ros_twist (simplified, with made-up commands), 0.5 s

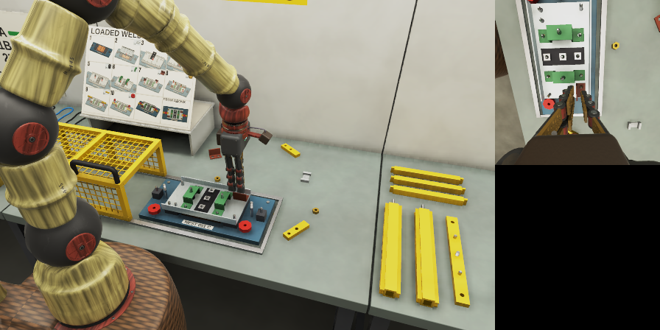R 434 -210 919, 0 0 -100, 100 -4 0, 14. Camera -364 -461 1603, 77 22 -60, 25 -97 -2

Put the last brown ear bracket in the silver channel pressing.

twist: {linear: {x: 0.180, y: 0.115, z: -0.003}, angular: {x: 0.02, y: 0.04, z: 0.40}}
gripper: {position: 0.017}
